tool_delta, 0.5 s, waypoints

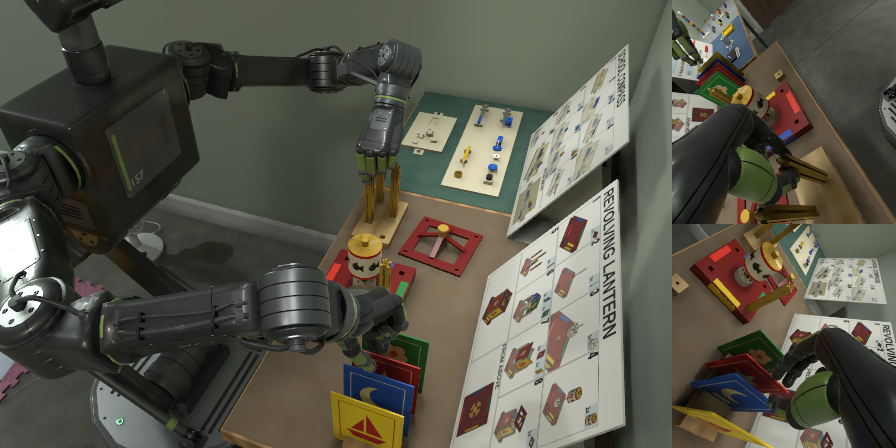R 34 589 427, 29 95 -12, 38 0 92, 14, tips 14 32 124, 23 62 125, 6 61 125, -10 40 66, -21 39 59. L 52 624 866, 0 100 0, 38 0 93, 3, tips 15 -34 124, 16 -59 125, 7 -44 64, -9 -41 57, -22 -41 51. Base. Camera 1540, -2 65 76, 100 2 0

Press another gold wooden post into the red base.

R500500500500500500501t500500500i500500500m500500500r500500500l500500500 L502500489500500500497t501491497i501508497m500499499r499497499l500500500 B500500500
